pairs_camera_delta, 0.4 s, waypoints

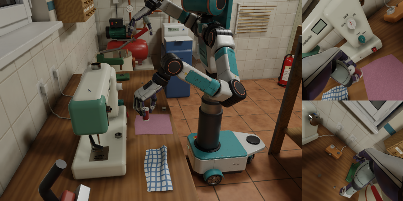R -58 -361 1232, 3 89 46, -100 7 -6, 93, tips 15 -10 122, 21 103 119, 4 105 123, -13 105 119, -28 101 98. L -26 41 929, 3 88 47, 98 -12 17, 21, tips 15 -26 122, 21 -62 123, 3 -63 124, -12 -56 120, -27 -58 108. Camera 574, -3 -89 -46

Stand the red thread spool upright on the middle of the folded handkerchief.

R: position x=-1 y=+0 z=+0 | L: position x=+22 y=+70 z=-129 rotation rx=-0.6 ry=-1.7 rz=-1.0 grip=-14 thumb thumb_x=+1 thumb_y=-17 thumb_z=-5 index index_x=-1 index_y=+8 index_z=-2 middle middle_x=+1 middle_y=+8 middle_z=-3 ring ring_x=+0 ring_y=-1 ring_z=+0 little little_x=-1 little_y=-1 little_z=+0
